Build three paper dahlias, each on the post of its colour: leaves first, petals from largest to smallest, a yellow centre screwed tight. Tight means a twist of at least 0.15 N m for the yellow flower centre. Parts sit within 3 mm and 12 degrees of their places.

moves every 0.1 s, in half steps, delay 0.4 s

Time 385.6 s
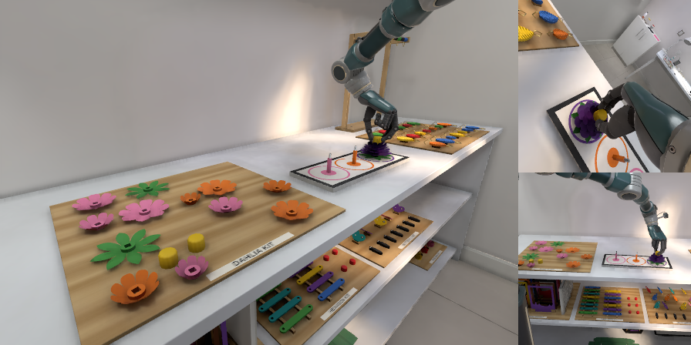C520 R586547446500600499591500458019t515529624i524563625m506563625r490543556l478542551e577460384

Rt500498500i500502500m500502500
Rt500497500i500503500m500503500
Rt500493500i500509500m500508500r500499502l500499502
Ri500511500r500497503l500499503
Ri500511500r500498506l501498505
Ri500503500r500499504l500500503
Ri500499500r500500503l500500503
Ri500497500r500500502l500500502
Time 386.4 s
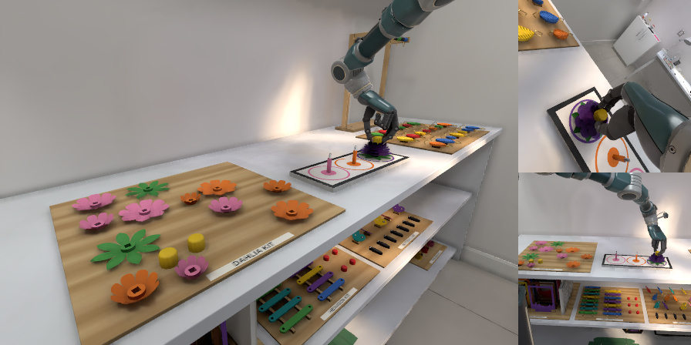C520 R586547446500600499591500458028t514524624i524566625m506568625r490542557l478542552e577460384

Rt501500500r500500502
R501498494501494498500r500500502
R502496495501486498500r500500502l501500501
R502496496500474500500r500500502
R502496496500466500500
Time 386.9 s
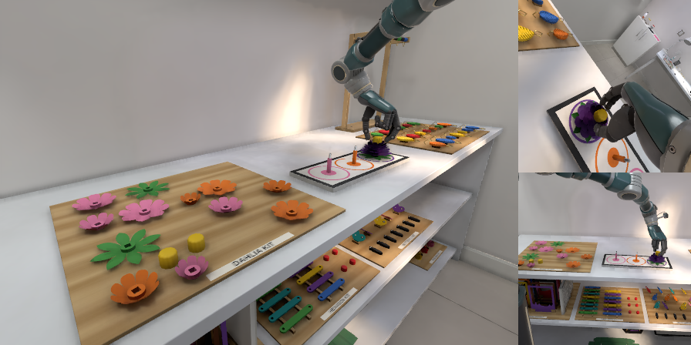C520 R586547446500600499591500458039t514520624i524574625m506573625r490540563l478540557e577460384

R500496496500462500500l500499501
R499494497502462501500
R499496497499462502500
R499498497499462502500
R500498496500462500500
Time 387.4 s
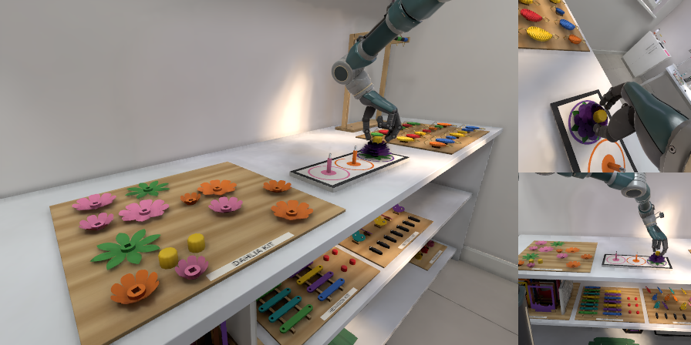C520 R587547446501600499598499478039t515520624i524573625m506573625r490540566l479540559e582456383

R502498496502464501500
R502498496500464500500
R501498498500462500500
R499498497500462500500
R499498497502462501500
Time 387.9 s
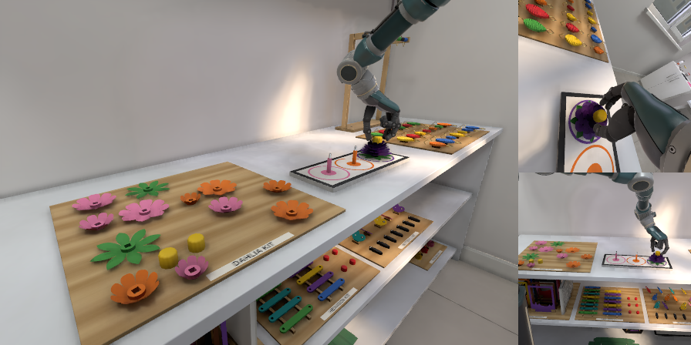C520 R586547446501600499599500513039t515520624i524573625m506573625r490540566l479539559e590449382

R501496498502464501500
R502498496500464500500
R500498496500462500500
R500498496500462500500
R499498497500462500500
